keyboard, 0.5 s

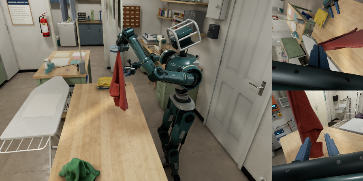R -91 628 1529, -44 7 -90, -90 0 44, 36. L -109 338 1306, -32 64 70, 26 77 -58, 2. Base. Camera 1790, 1 46 89, 100 -2 0

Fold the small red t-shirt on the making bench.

R> a13 f4 s30 k1 e6 L> a18 s7 i4 q9 l6 x2
